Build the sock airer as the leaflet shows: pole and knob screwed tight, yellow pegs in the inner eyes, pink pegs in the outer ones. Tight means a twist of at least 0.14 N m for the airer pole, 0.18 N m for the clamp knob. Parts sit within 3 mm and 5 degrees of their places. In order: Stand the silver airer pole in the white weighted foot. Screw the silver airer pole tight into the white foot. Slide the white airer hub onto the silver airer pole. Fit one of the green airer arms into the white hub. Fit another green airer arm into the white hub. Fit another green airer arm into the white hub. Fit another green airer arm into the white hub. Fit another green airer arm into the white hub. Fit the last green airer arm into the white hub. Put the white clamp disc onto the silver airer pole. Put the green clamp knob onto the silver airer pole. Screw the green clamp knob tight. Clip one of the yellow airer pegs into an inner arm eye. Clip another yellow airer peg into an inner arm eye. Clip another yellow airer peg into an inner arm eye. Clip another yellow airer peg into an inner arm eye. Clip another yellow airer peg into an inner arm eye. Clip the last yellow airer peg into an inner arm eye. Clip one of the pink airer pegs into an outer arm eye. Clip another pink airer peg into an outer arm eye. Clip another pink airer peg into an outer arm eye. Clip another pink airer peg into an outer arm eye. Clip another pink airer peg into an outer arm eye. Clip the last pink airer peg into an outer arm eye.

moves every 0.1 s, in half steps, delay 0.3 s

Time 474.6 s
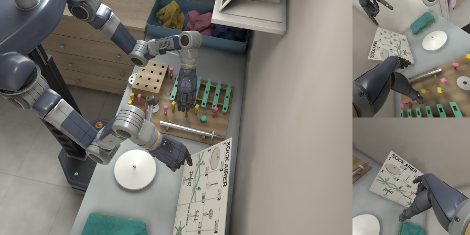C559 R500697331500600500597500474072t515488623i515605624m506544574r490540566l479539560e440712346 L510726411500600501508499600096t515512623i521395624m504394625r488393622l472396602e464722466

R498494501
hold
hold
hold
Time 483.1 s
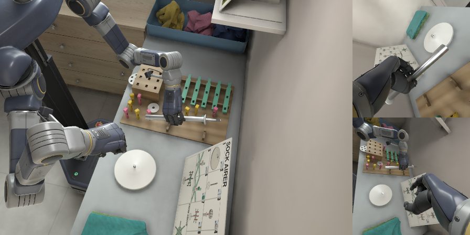C559 R457672328501600500576500564024t515520624i515574625m506543574r490540566l479539560e398685303 L503732387536593488529501596011t516467623i522440625m504440625r488440621l473444608e452725464

L465484481491506476500
L465484481493506475500
L467484480493504475500
L467484478491504476500
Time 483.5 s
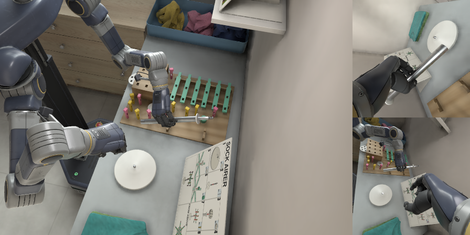C559 R457672328501600500576500564024t515520624i515574625m506543574r490540566l479539560e398685303 L496727383551583480534502594011t516466623i522440625m504440625r488440621l473444608e445729465

L467484478491506476500
L467486478491506476500
L466490477489506476500t499471487i498519492
L466494475489506476500
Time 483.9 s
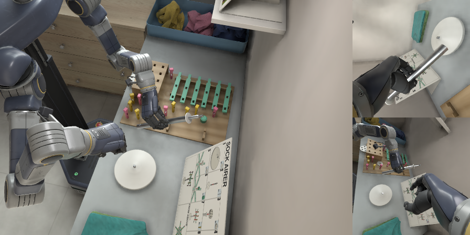C559 R457672328501600500576500564024t515520624i515574625m506543574r490540566l479539560e398685303 L490723377565571473537501593011t516466623i522440625m504440625r488440621l473444608e438732467

L465498473489508476500
L464502471487508477500
L464506471488508479500
L464508471488508479500
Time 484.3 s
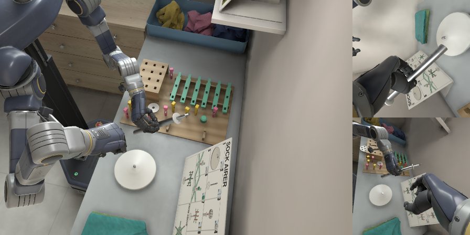C559 R457672328501600500576500564024t515520624i515574625m506543574r490540566l479539560e398685303 L483720372575556465542501591011t516466623i520440625m504440625r488440621l473444608e432734469

L464508469487508477500
L463508467487508477500
L463506467487508477500
L464508471488506479500
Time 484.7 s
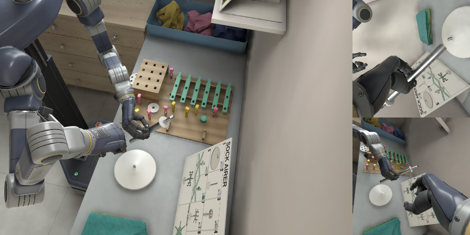C559 R457672328501600500577500564024t515520624i515574625m506543574r490540566l479539560e398685303 L476720364581539456547501588011t515466623i519440625m504440625r488440621l473444608e425735472

L464510471488508479500
L466514470488508479500
L474526474488506481500
L480538481489504484500
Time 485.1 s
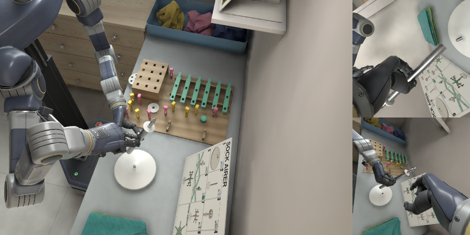C559 R457672328501600500577500564024t515520624i515574625m506543574r490540566l479539560e398685303 L469721357584520449552501586011t515466623i519440625m504440625r488440621l473444608e422735474

L488538489493502490500t499472488i501519492r500503499
L493532496496502493500
L496520501
hold
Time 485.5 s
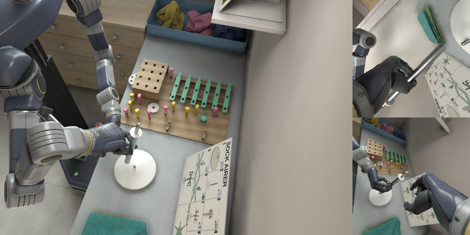C559 R457672328501600500577500564024t515520624i515574625m506543574r490540566l479539560e398685303 L463725351583504444556501583011t515466623i519440625m504440625r488441621l473444608e420735475

Lt505478489i498510496m500504499r500506498l501502500
Lr500502500l501500500
Li498511495m500505499
Lt505480490i499514494m500506499
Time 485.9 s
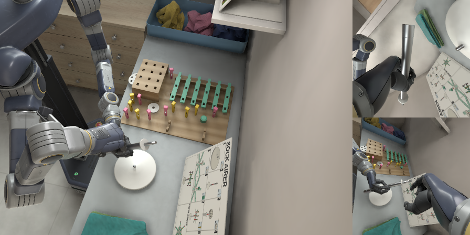C559 R457672328501600500577500564024t515520624i515574625m506543574r490540566l479539560e398685303 L462729350582500443557500582000t513454619i522449622m504447622r488442620l472444608e418736475

Li499515494r500503499
L501500502501498496500m501506498
L501502502500496494500t504481490i495511495m501507497r501505498
L500502500500494492500i495507497r501506498
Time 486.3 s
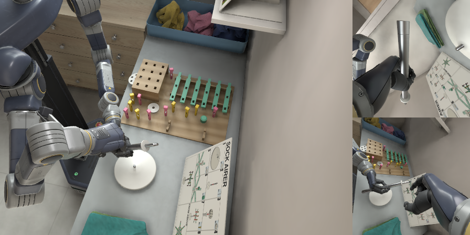C559 R457672328501600500577500564024t515520624i515574625m506543574r490540566l479539560e398685303 L462729350583500444556500583000t514452619i522449623m504447623r488442621l473444608e418736475

L502502499501494489500i496509496
L502500501500492487500i498512495
L502500501500492485500
L500500500500492485500l501500500
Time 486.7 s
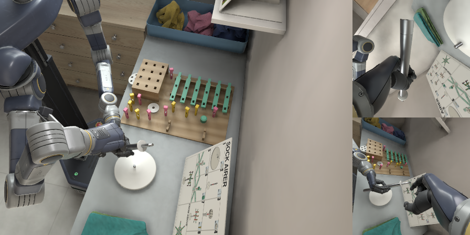C559 R457672328501600500577500564024t515520624i515574625m506543574r490540566l479539560e398685303 L462729350584497446554498584000t513449619i521452622m504448624r488442621l473444608e418736474

L502500499500492485500t504482490i497511494m501508497
L502502501500492485500
L503502503500490487500l502500500
L502500501500490487500t504481490m501508496
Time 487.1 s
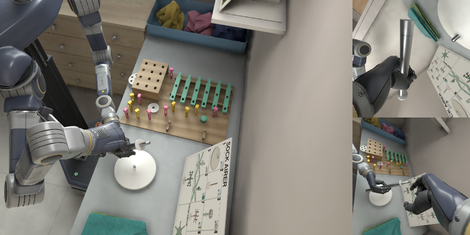C559 R457672328501600500577500564024t515520624i515574625m506543574r490540566l479539560e398685303 L463728350586488451549492587000t514449619i522453623m504448624r488442621l473444608e418735473

L502498499500492485500
L502498501500492485500
L503502503500492487500
L501502502500492487500
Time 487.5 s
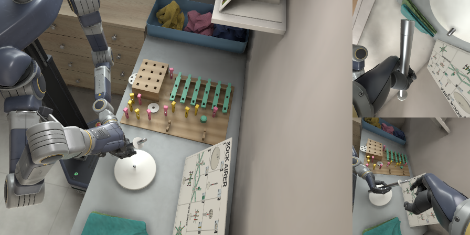C559 R457672328501600500577500564024t515520624i515574625m506543574r490540566l479539560e398685303 L464728350588479457541487590000t514450619i522454623m504449624r488443621l473443609e419735472

L501500502500492485500
L502498501500492485500
L504500501500492485500
L502500499500492485500
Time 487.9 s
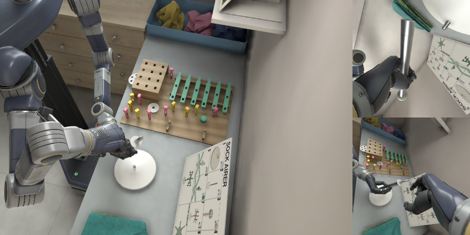C559 R457672328501600500577500564024t515520624i515574625m506543574r490540566l479539560e398685303 L465727350588470462534483592000t513449619i522453623m504448624r488443621l473443609e420735470

L502500501500492487500
L502500501500492487500i498512494e497498488
L502500501500490485500
L501502502500492485500t504481490
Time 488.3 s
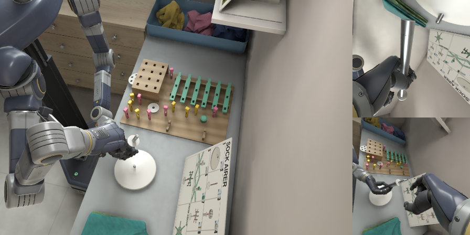C559 R457672328501600500577500564024t515520624i515574625m506543574r490540566l479539560e398685303 L466726350586460467526480594000t513449619i522453623m504448624r488443621l473443609e421735468

L502500501500492487500t505480489
L502500501500492487500
L501500502500492485500l501500500
L501500502500492485500
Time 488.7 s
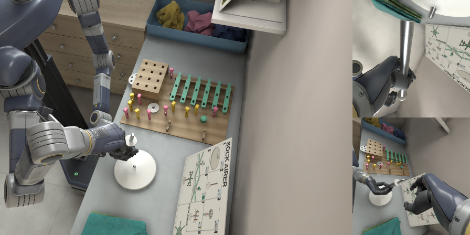C559 R457672328501600500577500564024t515520624i515574625m506543574r490540566l479539560e398685303 L466726350583451473518477596000t512450620i520454623m504448624r488443621l473443609e421735466

L502498501500490487500
L502498501500490487500
L502500501500492485500l501501500
L500500500500492485500r500502499
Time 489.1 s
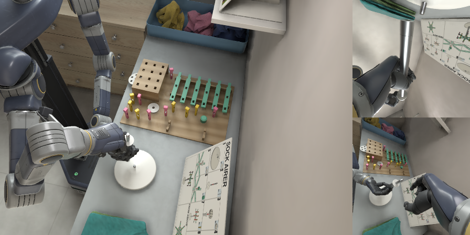C559 R457672328501600500577500564024t515520624i515574625m506543574r490540566l479539560e398685303 L467725350579443478509475596000t512450620i519454623m504448624r488443621l473442609e422734463

L502500501500492487500l501502499
L501500502501494489500r500501500
L501500502500494492500
L500500500498496494500l501501500
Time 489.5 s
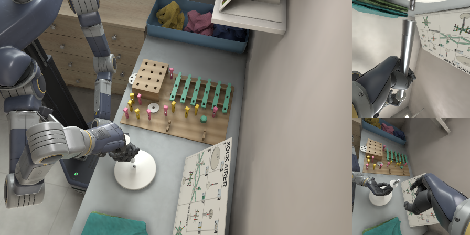C559 R457672328501600500577500564024t515520624i515574625m506543574r490540566l479539560e398685303 L467724350574434483500474597000t512450620i519454623m504448625r488445620l473442609e423733459

L498500501499498496500r500502500
hold
hold
L501502502500500500500r500502499
